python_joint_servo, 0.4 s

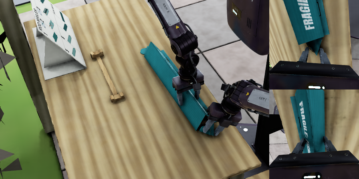R joints 95 13 -125 114 -57 -8 97, 321 -41 31, 0 0 -100, 100 0 0, 61. L joints 79 55 -131 134 -21 -53 23, 318 133 23, 42 -18 -89, -83 34 -45, 35. Torso joints 755. Base. Camera 828 998 1246, -19 -69 -70, -92 37 -11
right.servo_j([1.664, 0.226, -2.184, 1.998, -0.986, -0.145, 1.696])
right.gripper.move(0.061)
left.servo_j([1.386, 0.967, -2.295, 2.335, -0.372, -0.917, 0.395])
left.gripper.move(0.035)
torso.move(0.755)
base.move(0.000, 0.000, 0.000)

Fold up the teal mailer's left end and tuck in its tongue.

right.servo_j([1.643, 0.218, -2.200, 1.977, -0.970, -0.158, 1.683])
right.gripper.move(0.055)
left.servo_j([1.385, 0.966, -2.299, 2.325, -0.354, -0.911, 0.381])
left.gripper.move(0.029)
torso.move(0.754)
